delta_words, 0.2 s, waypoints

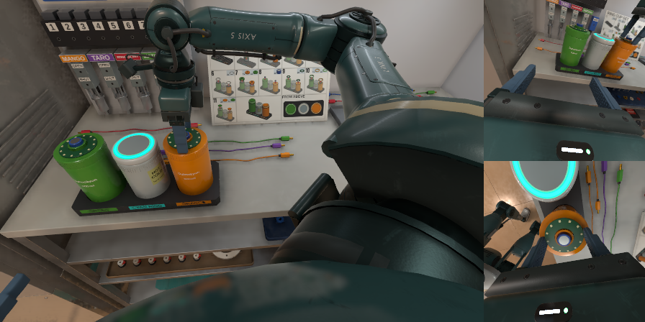R -124 302 372, -7 100 0, -8 0 100, 71. L -384 357 97, 1 18 98, 100 0 -1, 105. Base. Head -48 46. Camera 483, 0 72 70, 100 0 0

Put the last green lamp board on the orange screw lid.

R right 1 down 4 tipright 4 close 10 L right 0 B500500500 E500500
